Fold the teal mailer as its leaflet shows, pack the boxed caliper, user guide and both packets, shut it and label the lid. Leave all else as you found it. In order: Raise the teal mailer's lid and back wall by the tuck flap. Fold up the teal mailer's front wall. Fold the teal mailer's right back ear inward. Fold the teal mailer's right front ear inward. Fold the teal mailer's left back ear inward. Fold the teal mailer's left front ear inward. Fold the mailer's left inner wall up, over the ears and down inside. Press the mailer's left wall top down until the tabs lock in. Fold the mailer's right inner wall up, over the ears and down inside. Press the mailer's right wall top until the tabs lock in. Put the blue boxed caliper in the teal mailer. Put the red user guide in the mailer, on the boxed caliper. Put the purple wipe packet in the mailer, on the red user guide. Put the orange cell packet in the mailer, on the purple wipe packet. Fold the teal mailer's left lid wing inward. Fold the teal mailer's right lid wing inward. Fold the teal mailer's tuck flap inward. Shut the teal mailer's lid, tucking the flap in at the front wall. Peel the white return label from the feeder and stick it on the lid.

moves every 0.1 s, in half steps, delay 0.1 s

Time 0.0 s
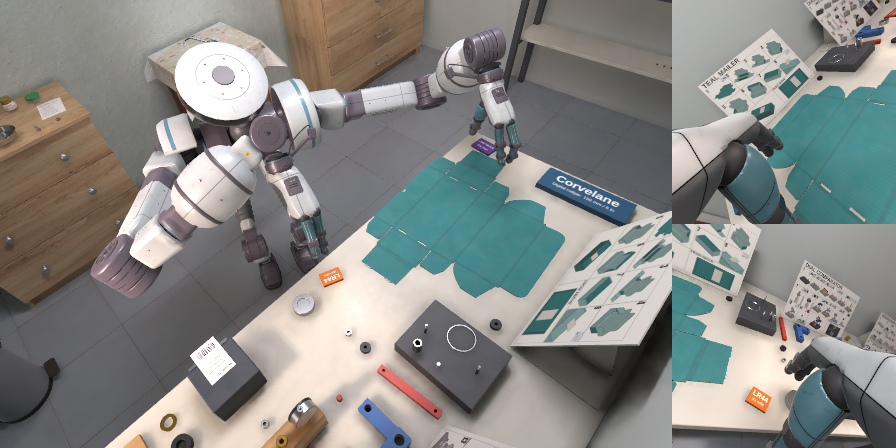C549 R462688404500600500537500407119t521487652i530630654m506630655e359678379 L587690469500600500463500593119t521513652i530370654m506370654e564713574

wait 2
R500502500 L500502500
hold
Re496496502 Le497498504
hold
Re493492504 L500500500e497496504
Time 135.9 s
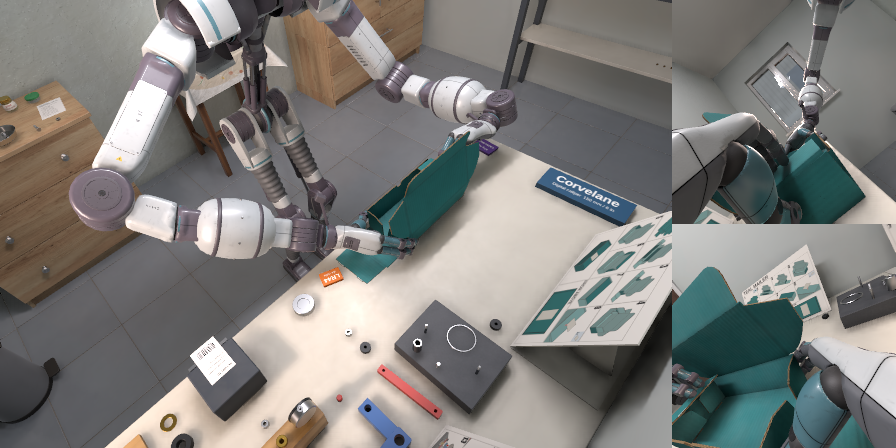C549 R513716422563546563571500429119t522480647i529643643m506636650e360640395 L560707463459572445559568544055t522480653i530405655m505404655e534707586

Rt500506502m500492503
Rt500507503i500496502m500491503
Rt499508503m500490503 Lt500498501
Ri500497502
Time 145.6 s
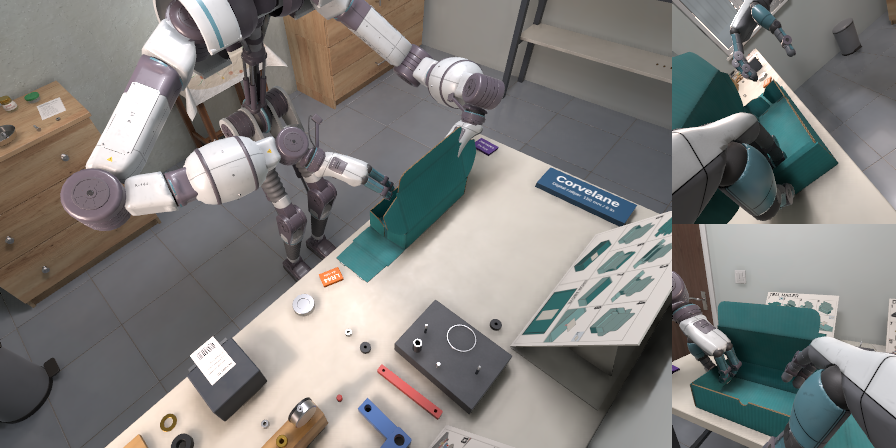C549 R505694446548585522570478432085t521505654i530610655m506611654e354644398 L562714465510599490573500569009t521455651i530426653m506426652e551693587

R564512561467512511500t500510500i500496500m500489500e664580496
R558520573467512511500t500508500i500495500m500495500e673584514
R556522579467512511500t500508500i500495500m500495500e676586532
R557518576467514511500t500502500m500495500e675580547
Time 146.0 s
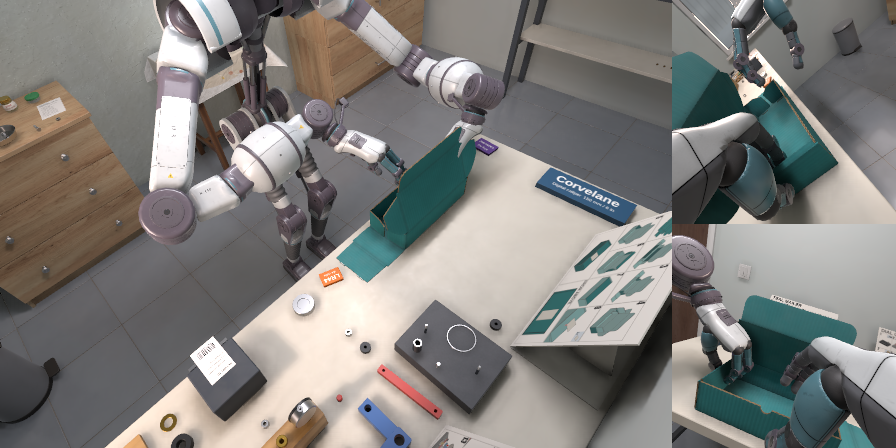C549 R517697458543590497565467432064t521516654i530601655m506601655e386661398 L563715465510599490573499569009t521455651i530426653m506426652e551693587

R559520575468514513500t500502500i500495500m500495500e673568559
R561522576468512513500t500503500i500495500m500495500e669556570
R571522573472510511500i500495500m500495500e656542575
R581524570480506509500t500504500i500495500m500496500e636530575
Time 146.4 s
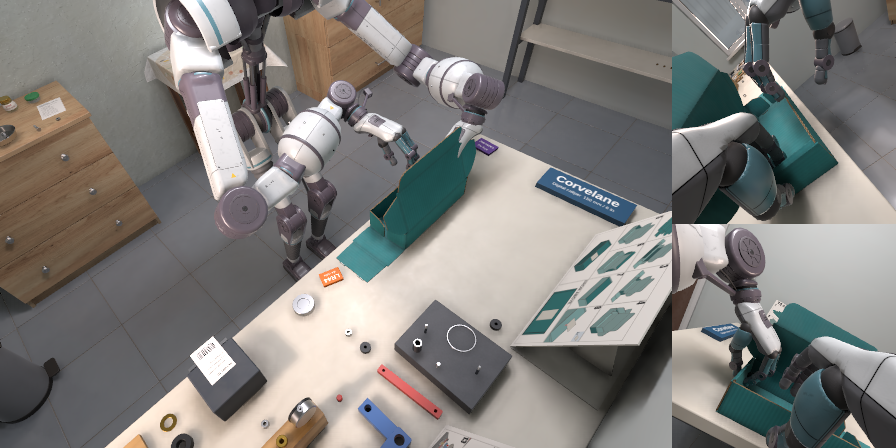C549 R529700473535590473561456434054t521520654i530595655m506594655e421676410 L563715465510599490573500569008t521455651i530426653m506426652e551693587

R589522559488504504500t500504500e611518567
R591524542t500502500e584512555
R572520525498498501500t501508499i500495499m500497499e554506537
R536512508t500501500i500499500m500499500e524500515
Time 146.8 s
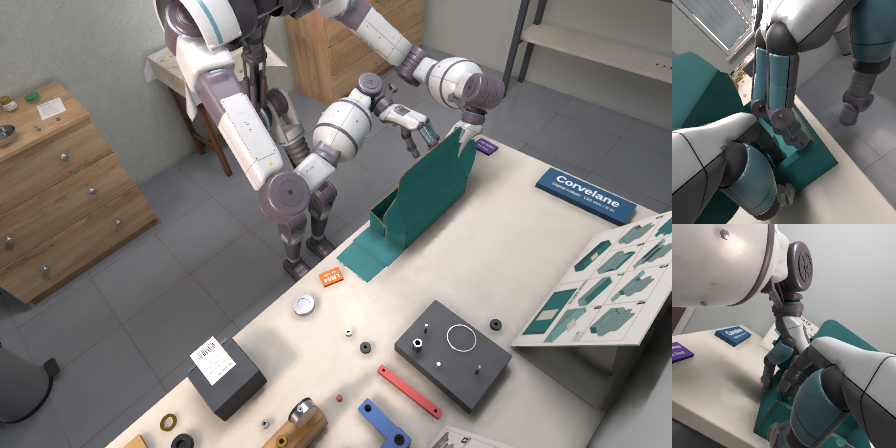C549 R547705484532588465560453436046t521524654i530591655m506591654e446681424 L563715465510599490573500569008t521455651i530426653m506426652e551693587

R509504500t500501500i500501500
Rt500498500
Rt500499500m500501500
hold
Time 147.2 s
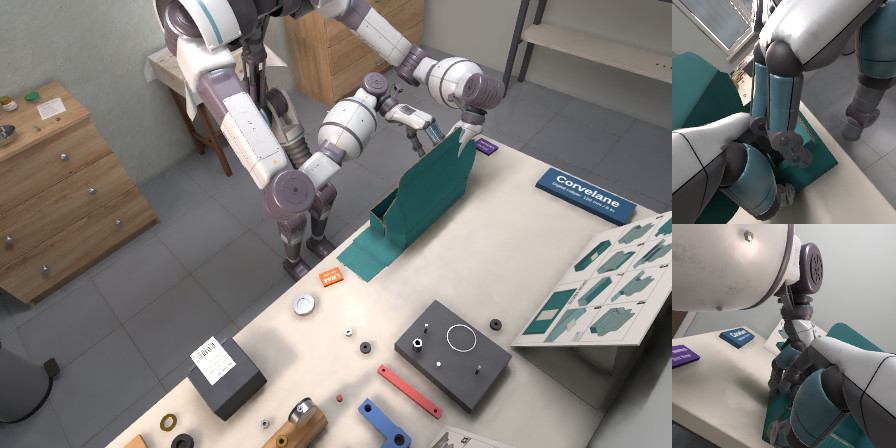C549 R549705484532588465561453436044t522526653i530591655m506590654e449681426 L563715465510599490573500569008t521455651i530427653m506426652e551693587

hold
R504504498
hold
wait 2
R504506498 Lt502488496i500507498m500502500
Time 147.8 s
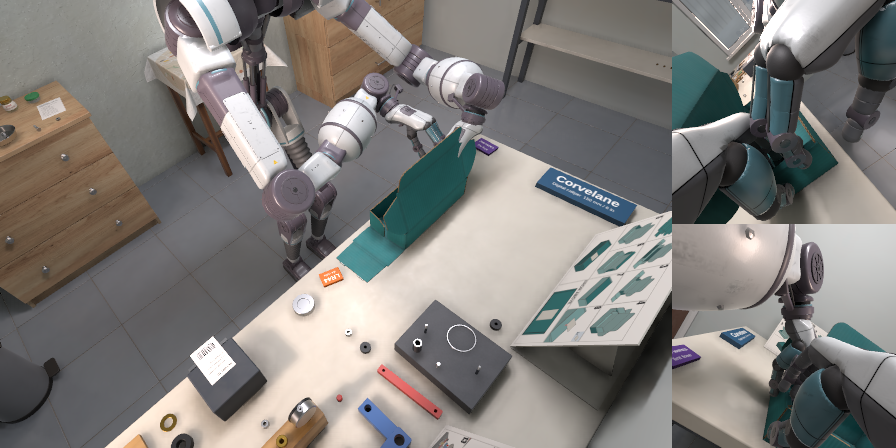C549 R549705484532588466561453437045t522525653i530591655m506591654e449681426 L563715465510599490573500569008t521455651i530427653m506426652e551693587

R504508495 Lt502489497
R504508495 Lt501490497i500506499m500501500
R504512495503502501500 Lt501491497
R504516498 L501516497
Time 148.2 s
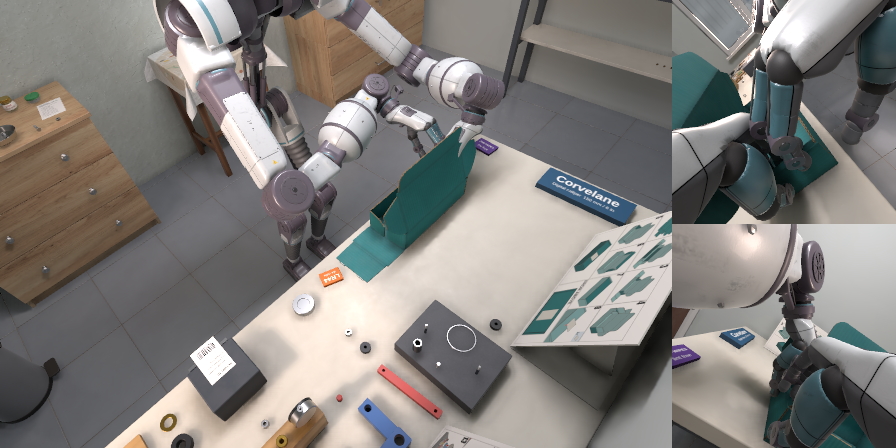C549 R550706484533588465561452437044t522525653i530591655m506590654e449681426 L563715465510599490573500569008t521455651i530427653m506426652e551693587

R504522498 Li499505499
R504526498m500500502 L501516497t502492498
R504530498 L501516497i500503499
R505534497 L500516496t502491498i500503499m500501500
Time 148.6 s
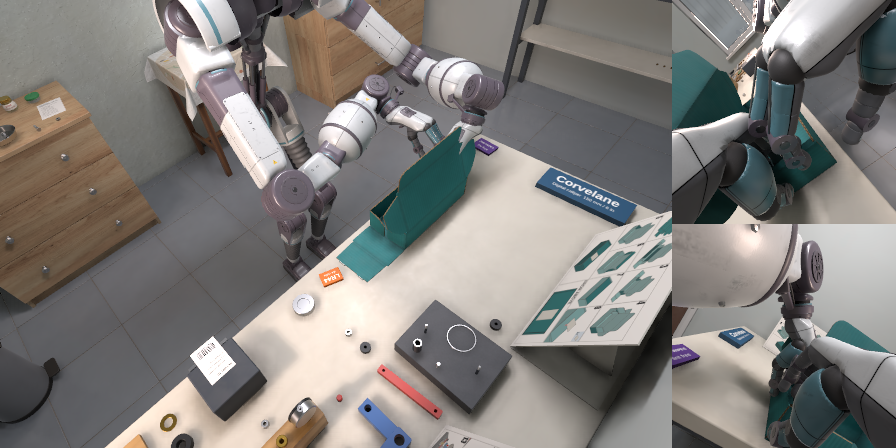C549 R550707484533587464560451436046t522525653i530591655m505593653e448682427 L563716466510599490573499569006t521455651i529429653m506427652e551693588

R505536497m501498503
R506538494m501497503 L498510496
R507542492e488504495 L498512496
Rm502494504
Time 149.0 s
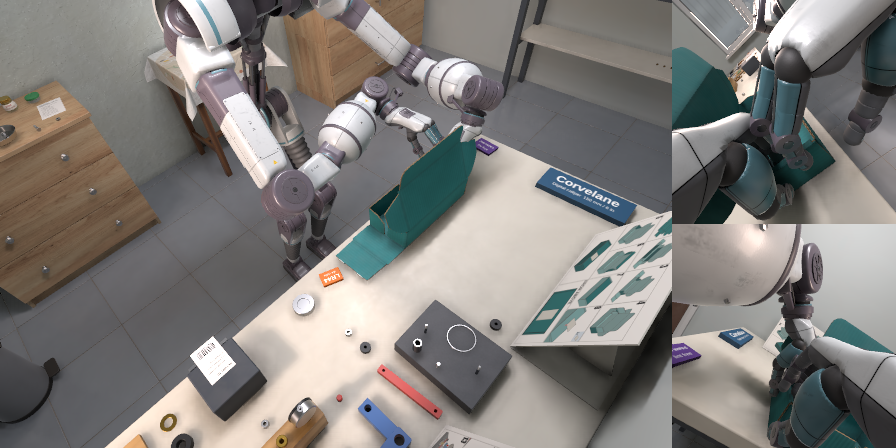C549 R550708485534586463559450437047t522525653i530591655m505595653e448683428 L563716466510599490573499569006t520455651i529429653m506428652e551694588

Rm502493504 Lt503490497
R507540492m502492504
hold
R508542489m501491503
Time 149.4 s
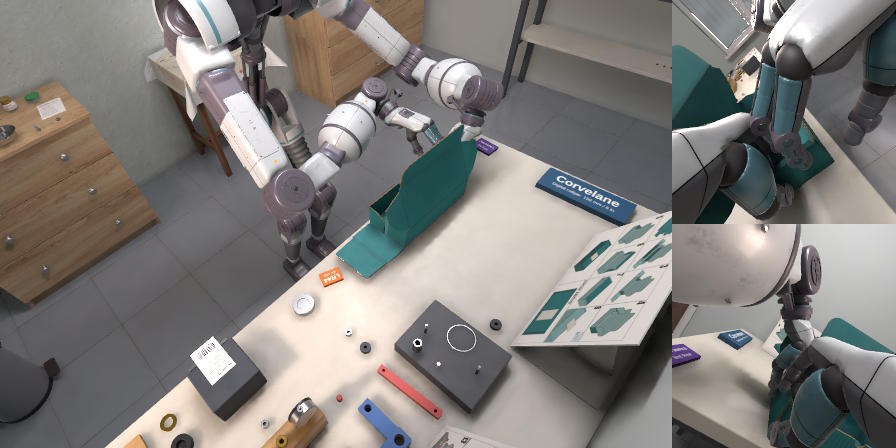C549 R550708485535586462558448437047t522525653i530591655m506595654e449682428 L563717466510599490573499569006t520455651i529429653m506428652e551694588

Rm501490503
R508538489m501489503 Lt504487496i500504499m500502500
R508526489 L501508493t505478492i500510496m500505499
R508512489m501489502 Lt505477491i500511496
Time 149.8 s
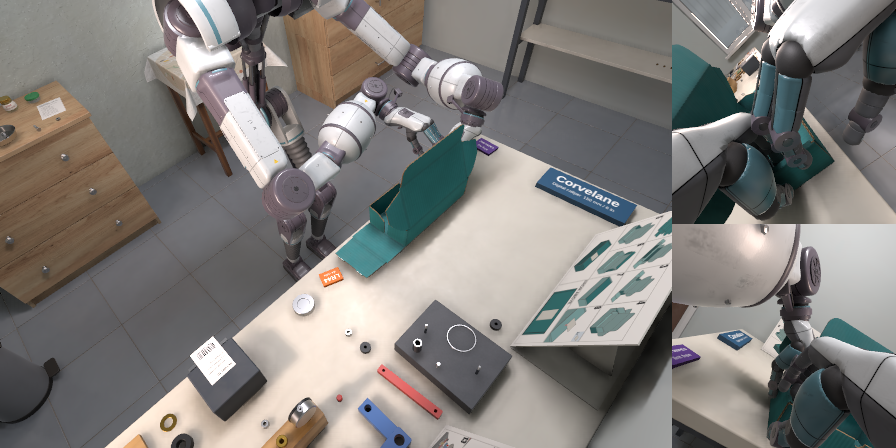C549 R549708485535585462558448437046t522525653i530591655m506594656e449682428 L563717466510599490573499569005t520455651i529430653m506429652e551694588

R509500491m500489500 L500506496t505476491i500512496m501505498
R504488495m500492500e498490492
R494476497m500494499e498486488 L496504497
R478464493504498503500m500500498 L497502499m500506498
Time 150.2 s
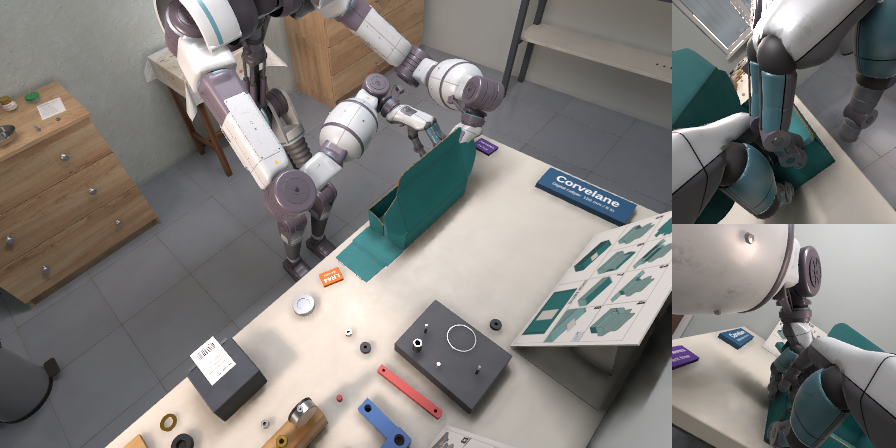C549 R550705484533588465560452436042t522525653i530591655m506584657e449682427 L563716465510599490573499569004t521453651i530429653m507428653e551694588

R458460486m500506498 L496502502
R447456474t500503500i500497500m500505499e468482465 L496500502
R452464453e455476454 L504500498
R462476434i500499500m500499500e443474449 L513502491
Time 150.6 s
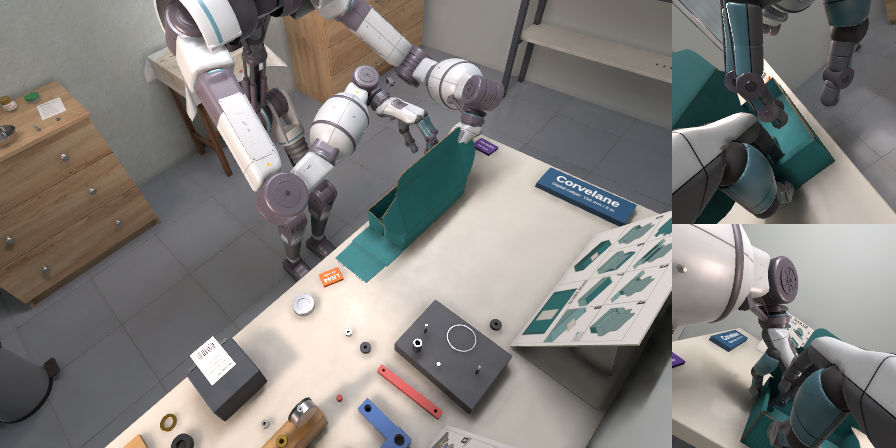C549 R541696480533588466561453436041t522526653i530589655m506588655e445678421 L562716466510599490573500569004t521453651i530429653m506428653e551694588

R483490425i500499500e442474452 L518504488
R502496424t500505499i500497499m500498499e450472459 L518504488
R525500428t500501500i500499500m499500500e465472469 L517502489
R540502431e478476476 L515504490
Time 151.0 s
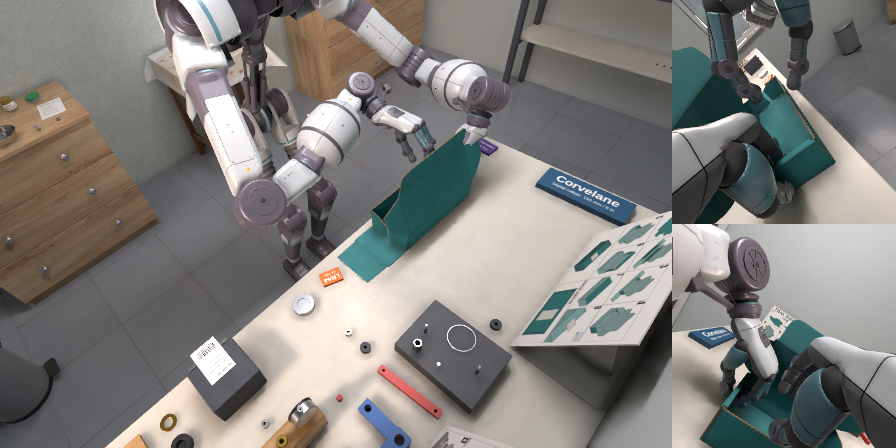C549 R539693464532588466561453436036t522530653i530586654m506586654e434672411 L566716463509599490573500568004t521453651i530429653m506428653e552693586

R548504429m500501500e486476478 L517504489
R549504426e489476479 L518504491
R543496441e494480485 L512502493
R532492458e500484491 L503508496
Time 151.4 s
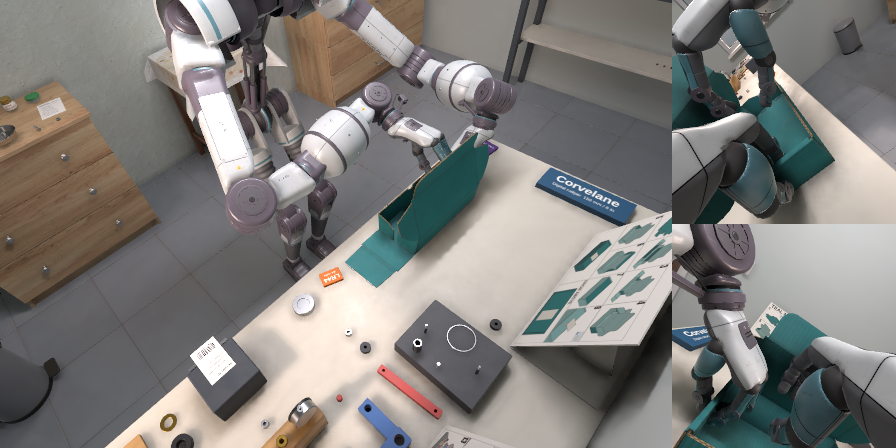C549 R549693449531589466561454436038t522529653i530587654m506587654e431667406 L569716461509599490573500568004t521453651i530429653m506428653e553692583

R529488469e502486492
R529490469e503486494
R530496468e504488495 Lt504479492i499514494m500507497
R530498463m500501501e503490494 L501506502
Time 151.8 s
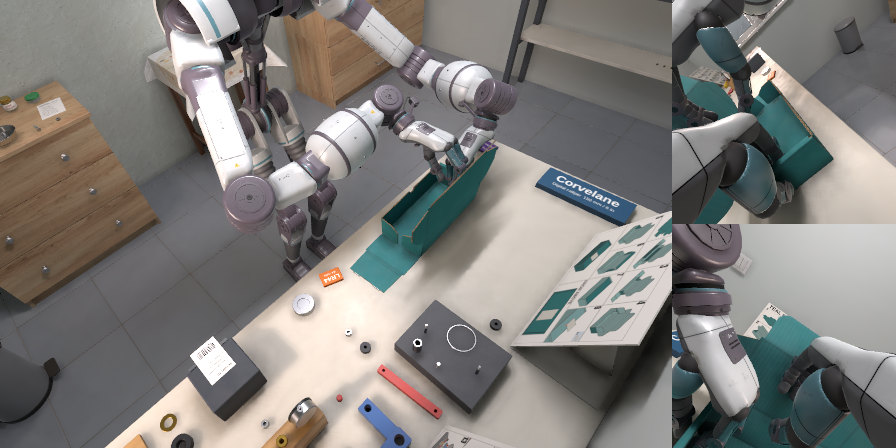C549 R555691442532588466561453436037t522529653i530587654m506586654e431663405 L569716460510599490573500569004t521453651i530428654m506429653e553692582

R530504463e503492496
R530510463e504494498
R530516468e504496500
R529524473m500502500
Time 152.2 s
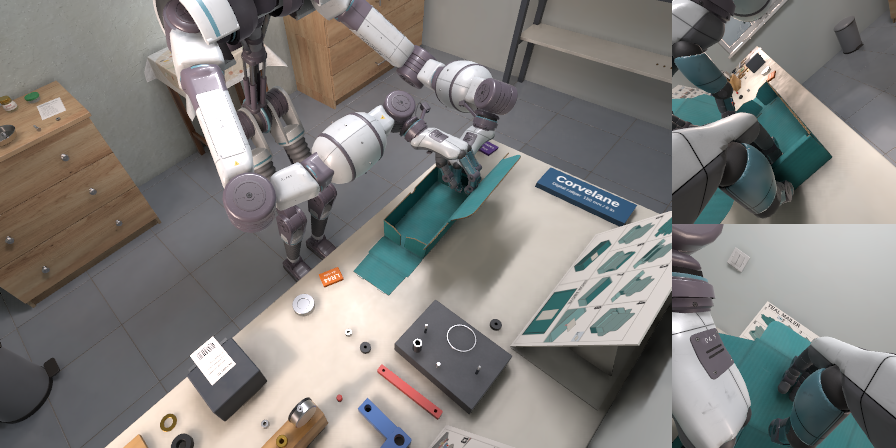C549 R562691434532588466561453436037t522529653i530587654m506586655e432661404 L569716460510599490573500569004t521452651i529428653m506429653e553692582

R525522475
R519518481
R507510492
R494500506i500503501m500499500
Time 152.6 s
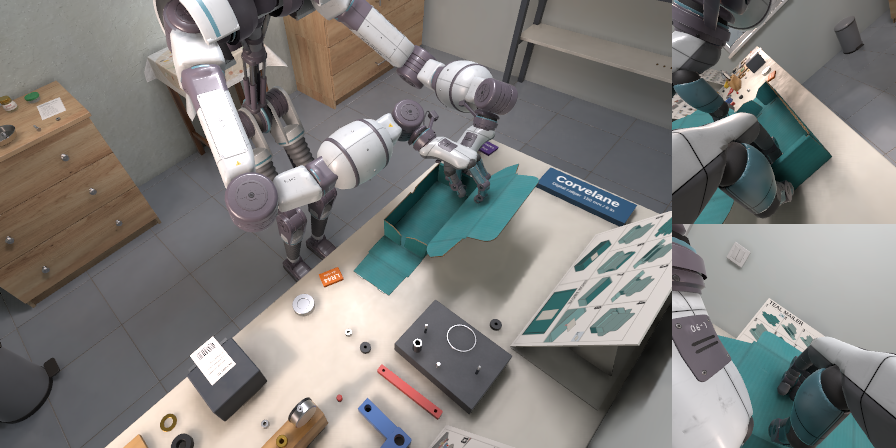C549 R566695430532588466561453436036t522529653i530584654m506588655e433662404 L570716460510599490573500569004t521452651i529428653m506429653e553692582

R480490522i500504501
R467482536e494498497
R458482545e494500497
R454488550e494506501
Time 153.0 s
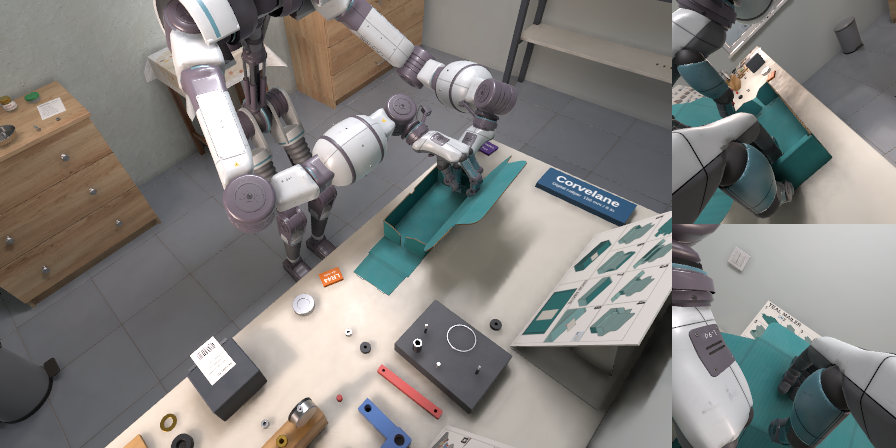C549 R561692435533588466561453436037t522529653i530587655m506587655e432662404 L569716461510599490573500569004t521452651i529428653m506429653e553692582

R446498556i500499500e491514505
R446502556e490516507
R464504538
hold
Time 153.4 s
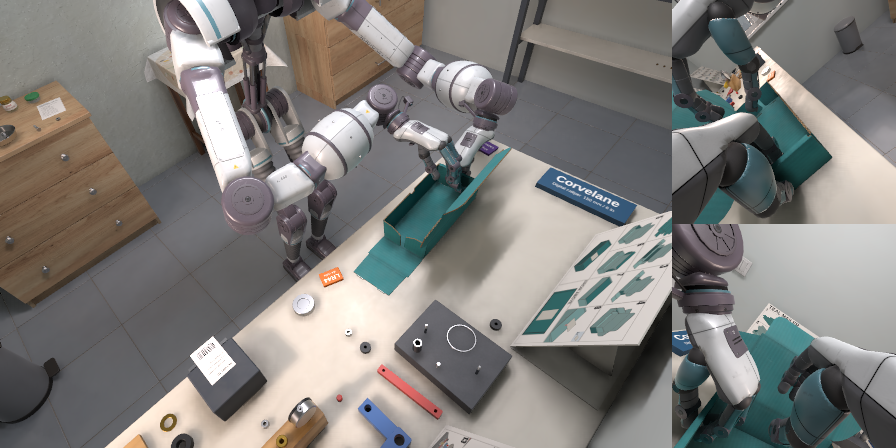C549 R550691446533588466561453436037t522529653i530587655m506587655e430665405 L569716461510599490573500569004t521452651i529428653m506429653e553692582

hold
hold
hold
hold
R498500501
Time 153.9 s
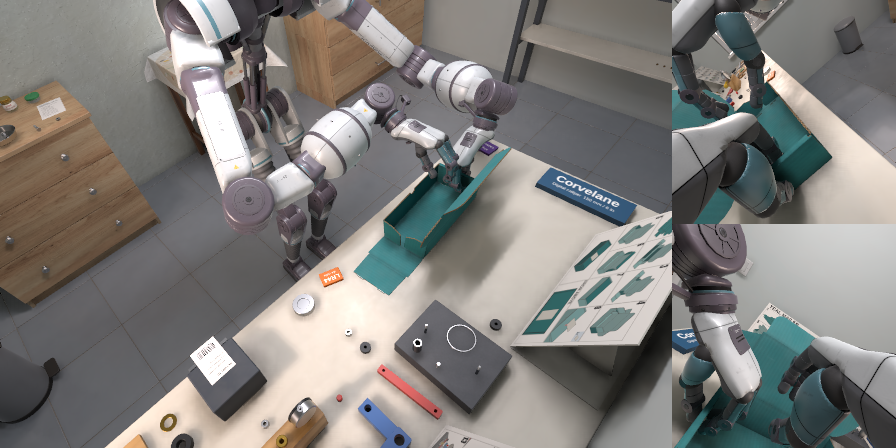C549 R550691447532588466561453436037t522529653i530587655m506587655e430665405 L569716461510599490573500569004t521452651i529428653m506429653e553692582

hold
R498500501
hold
hold
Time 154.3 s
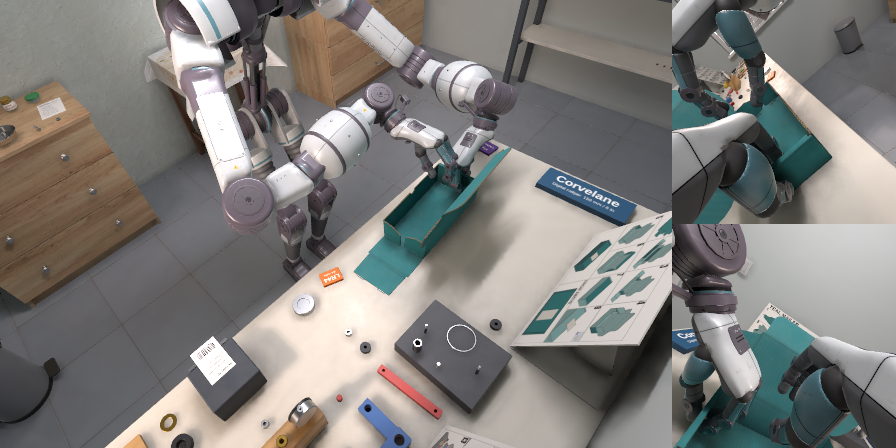C549 R549691447532588466561453436037t522529653i530587655m506587655e430665405 L569716461510599490573500569004t521452651i529428653m506429653e553692582

hold
Rt500499500i500502500 Lt503480492i501515494m500507496
Rt499490501i498512502m500489493
Rt499476502i495528502m501473473
Rt500466500i493531499m502473456
Rt501473498i494527495m502482452
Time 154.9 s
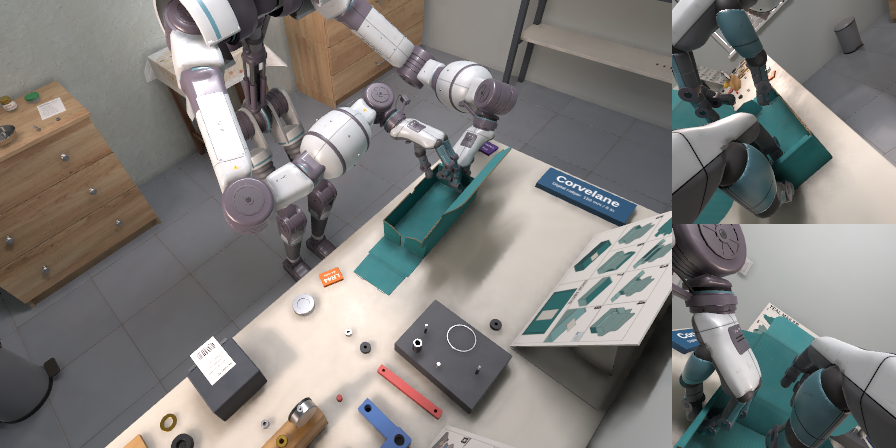C549 R549691447532588466561453436054t521512655i526609657m506565635e430665405 L569716460510599490573500569004t522452651i530428653m505429653e553692582

Rt501481496m501495469
hold
Rm500500495
Ri500501500
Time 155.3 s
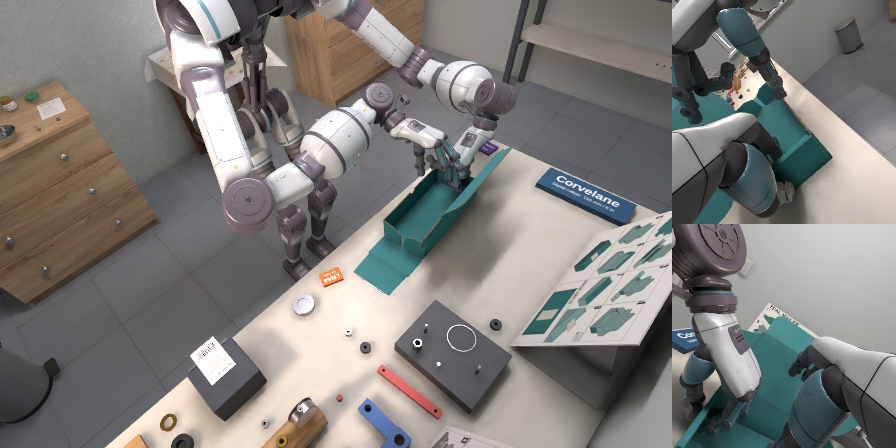C549 R549691447532588466561453436084t522487652i522629652m508555595e430665405 L569716460510599490573500569004t522452651i530428653m505429653e553692582

hold
hold
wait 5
R483500484500484504500t500508502i500491502 L501504502t502483494i499514495m501506497
R463498470501468506500i500490503 L501500502t501488496i499509497m501504498
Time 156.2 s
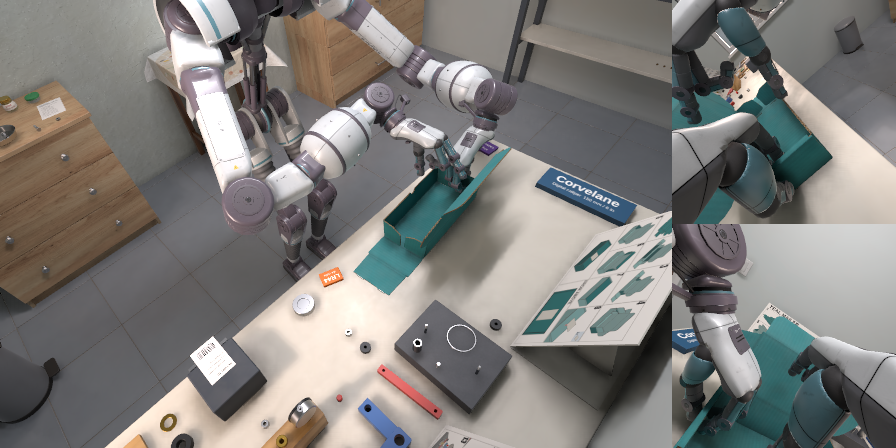C549 R549691447532589467562454437085t522487652i522629653m508555593e430665405 L570716461509599490573500569004t522452651i530428653m505429653e553692582

R450498459501462506500t500512503i500487503m501500498e387442445 Lt500496499i500503499m500502499
R447502456502462508500t500504500i500496500m501500500e382436450 L497498499t500500499i501500500m499500500
R447502456502460508500t500504499i500496499m500500501e380432458 L500496500t500500499i500499500
R448502458502460508500t500505499i500495499e380432467 L501492502
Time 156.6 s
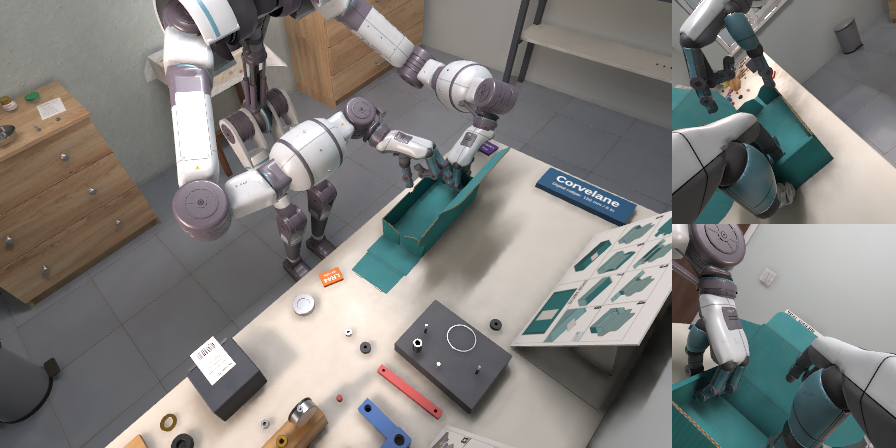C549 R539692439534590475579458456067t522497654i522616655m509555592e409655395 L569716461510599490573500569007t522455651i531427654m505428653e553692582

R448500458502460508500t500508500i500492500e387430475 L496472502t500499500m500500499
R448502458502460508500t500510500i500490500e395426482 L494450501t500501500i500498500m500497500
R450502454504460507500t500510499i500490494 L491444500t500506500i501493500m500492500
R454504452505462509500t500510494i501490488 L487446498500498500500t500505501i500495500m501495501
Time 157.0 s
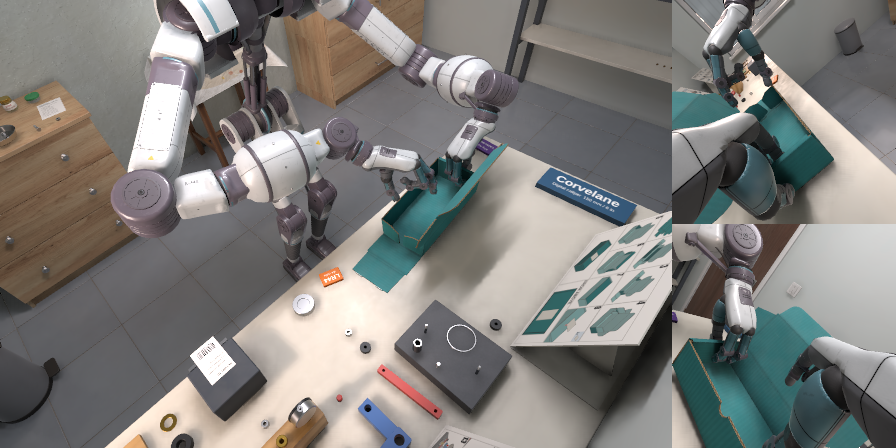C549 R528692431535593484591463481052t522507653i522606654m508555593e386641389 L569709461510599490573500569010t521456651i530425654m505426653e555691582

R458508448503462510500t501511487i502491485 L481454490500496500500t500507501i500494500m501495501
R463508445502462508500t502510483i502492487 L476462481500494500500t500506501i499496501m501497501
R470506448504466507500i501496492 L473478476t500508501i500493501m500493501
R474506455503472505500t501506493i501496497e484434495 L473492476500496500500t500510501i500491501m500491501
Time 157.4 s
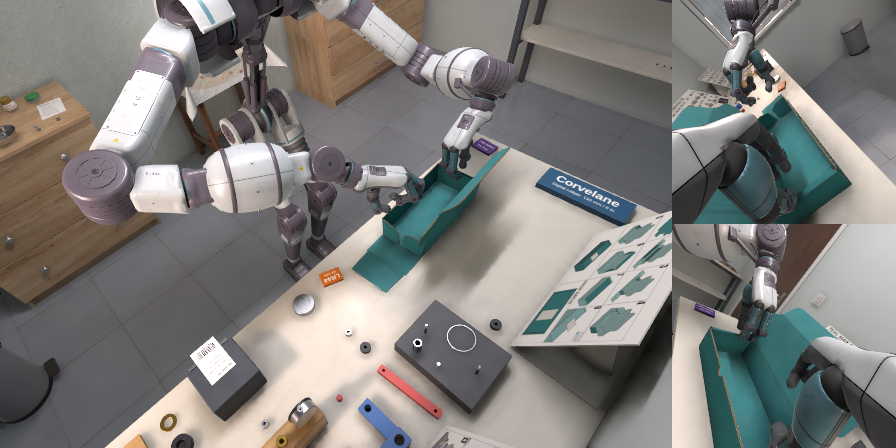C549 R519694420532595494595469507031t524522638i524592637m508555593e372625388 L564699458510599490571500571025t521464652i530418654m506419654e557689579

R477506462503474505500t500505497i500496499e495436496 L473500476501494502500t500503501i500498500m500498500
R481504469503478505500i500497500 L478502480t500503500i500498500m500498500
R484500470500482504500 L482506483500498500500t500505500i500496500m500496500
R484506475501484506500t500501500 L483512484500498500500t500509500i500492500m500491500
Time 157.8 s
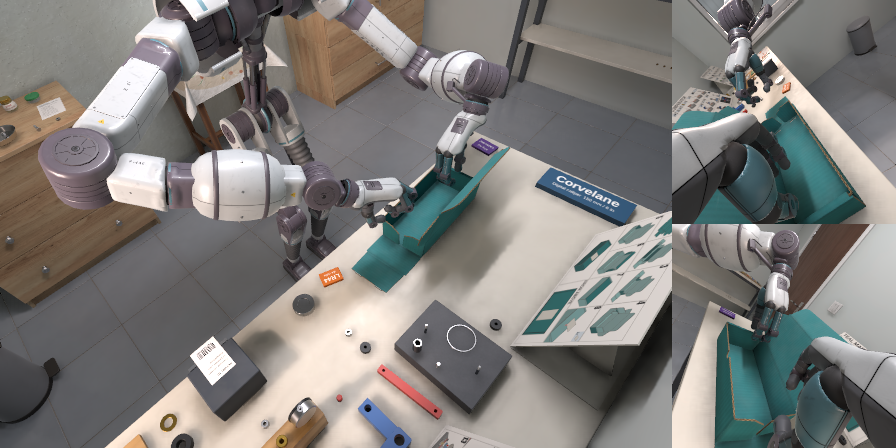C549 R515695413529596500593471523024t524527633i525588635m508555593e370612387 L559699453510599491568499573037t521470653i530412655m506413654e555689574

R487504475501484506500t500501500i500498500m500500499e497496499 L483508484t500510500i500490500m500490500
R485504472501480506500t501504499i501496499m500500496e486530503 L483512484497498499500t500501500i500499500m500499500
R475510461501474506500t501500500i500499500m500499500e485548506 L482530483t500501500i500499500m500499500
R471508454501468506500i500501500m500500501e488548507 L481542481500498500500t500501500i500499500m500499500
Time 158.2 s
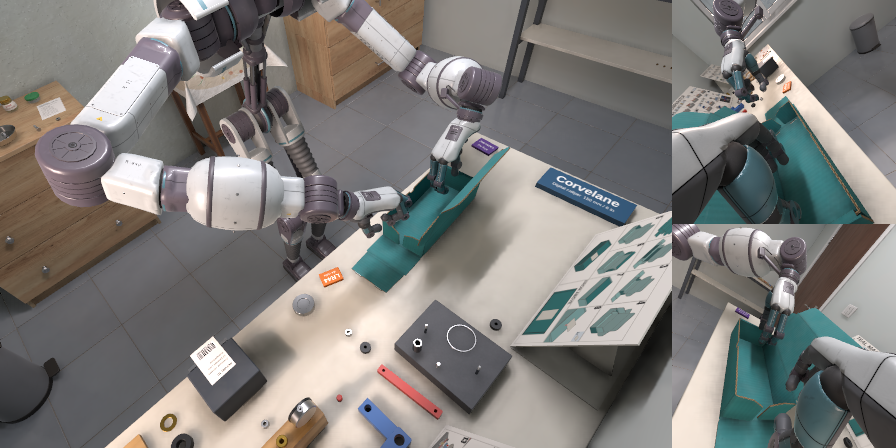C549 R511696407525597504590475536020t524529633i525586635m508555591e369610387 L556702450510599491567500574053t521478653i530405655m506406654e553691572

R470520448499464507500t500499500m500500502 L483552482t500506500i500494500m500494500
R471532445500462509500 L486554487t500502500i500498500m500499500
R475552441500462509500i500501500 L492556493t500504500i500497500m500497500
R479566439500464509500 L494554497t500506500i500495500m500495500
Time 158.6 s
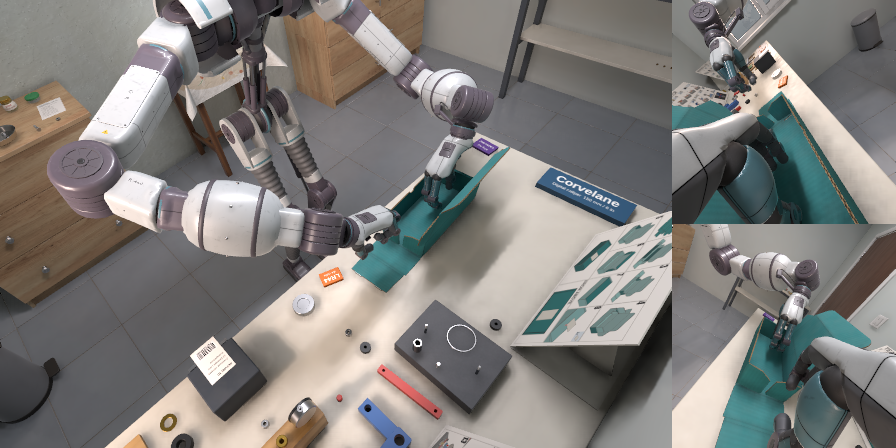C549 R504701396518598510578479559022t525529633i525587635m508554593e369619388 L552713447510599491567500574060t521482653i530401655m506402655e549695571

R481570451500470509500e552530495 L496542497t500509500i500491500m500491500
R485562467499480507500e543520495 L499528498t500510500i500490500m500490500
R492550486497490506500 L502516499t500511500i500489500m500489500
R498544496497496506500 L501524502t501511500i499484499m500489500
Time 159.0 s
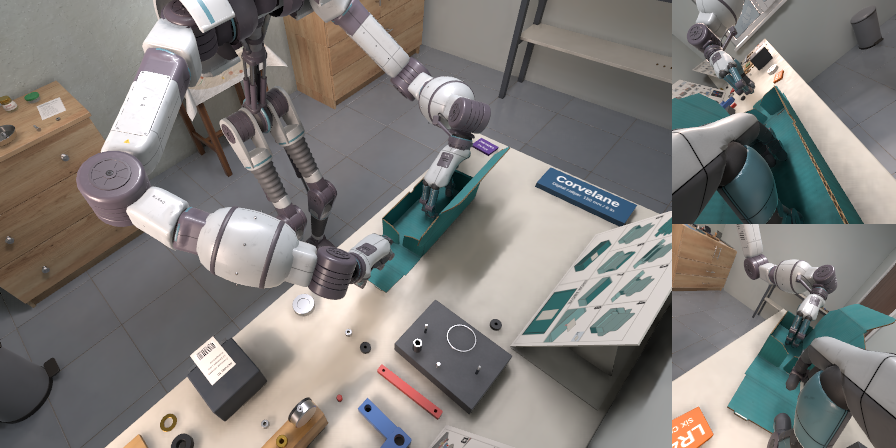C549 R500714387512598513566482573022t525529633i525588635m508554593e379626387 L552720446510599490567500574078t521492653i530394655m506392655e547697573

R502538499496498505500 L501528497t501511500i500478499m500489500
R503536496 L500532496t500511500i500480498m500490500
R503524496 Lt502511500i500492499m500493500
R504508498498502501500 Lt502510499i500500501m500492501
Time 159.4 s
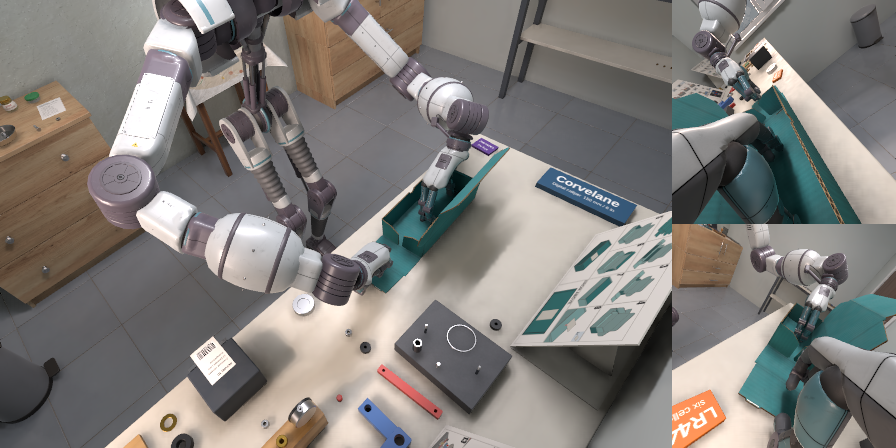C549 R499722387510599511566485574022t525529633i525588635m508554593e382629387 L551720446511599491567500574106t520504654i529372654m506383654e547697572

Lt502506499m500491501
L505526502i500503501m500490501
Lm500489501
Lt503506498i501501500m499488501
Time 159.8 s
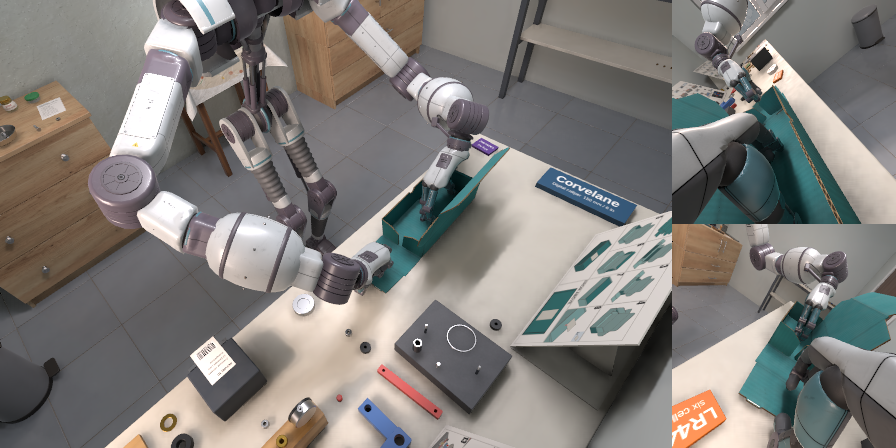C549 R500722388510599511566486573022t525529633i525588635m508554593e382630387 L551721446510599489567501574110t520507654i529373654m506381654e546698573

R504502495 Lm499487501
R506502494
R506502494 Li500498498m500490500
Lt503502500i500498498
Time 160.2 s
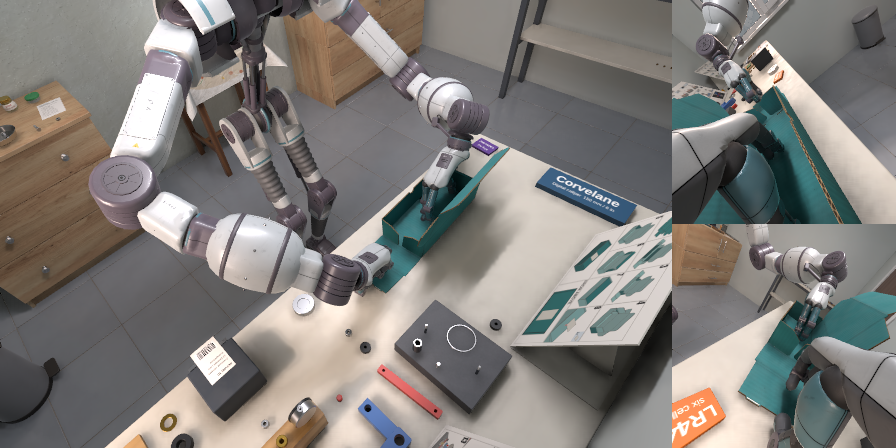C549 R500722387510599511566486573022t525529633i525588635m508554593e382630387 L551721446510599489567502574115t521511652i530375655m505376655e546698573

Lt503501500i500498498
R504500498 Lt502499501i500499499m501498500
R502502499 Lt501496501m501500500
R499510503 Lt501491502i500501500m501502500
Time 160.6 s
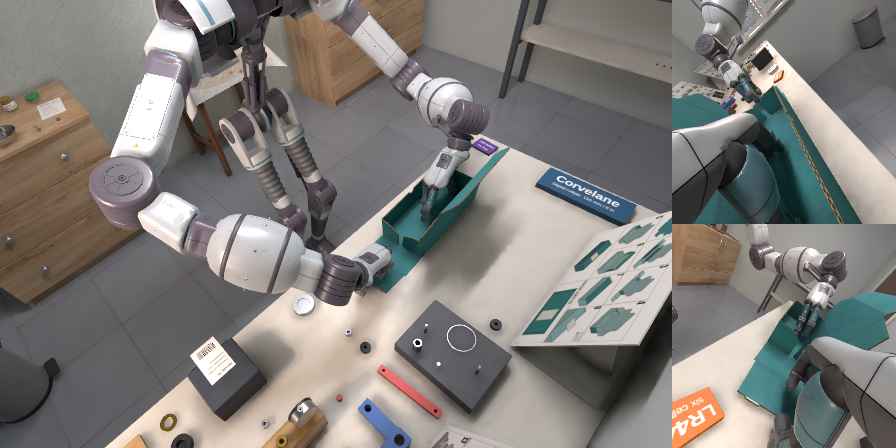C549 R500722387510599510566486573022t525529633i525588635m508554593e382630387 L551721446510599489567501574117t521511653i530375655m505373654e546698573

R496518505 Lt501485503i500505502m501505501
R494522506500502500500 Lt501479503i500509502m501507501
R496518505 Lt501480503i500509502
R504510507 Lt501482503
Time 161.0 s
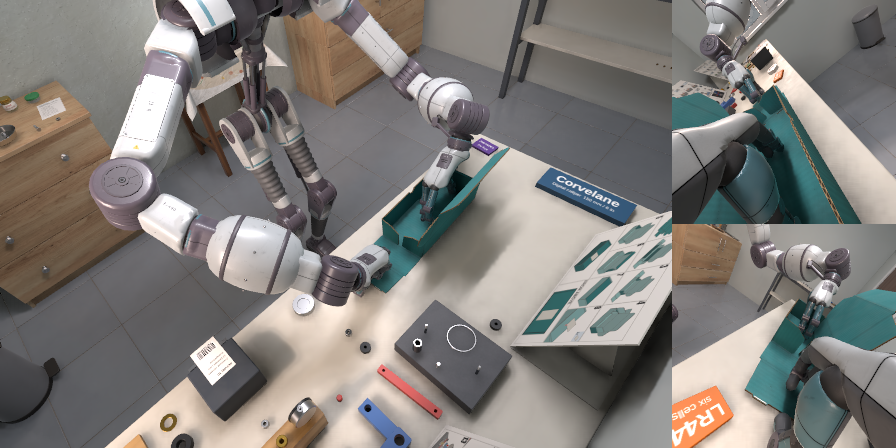C549 R499725388510599510567486573022t524529632i525588635m508554593e381631388 L551721446510599490567501575114t520508653i530374655m505373654e546698573

R509508509501500502500t500499501e508496498 Lt502486502i500509502
R515508510 L504528500t502491502i500507502m500504501
R514504509 Lt502493502i500505502
R510500506t500500502 Lt502495501i500504501m500502500
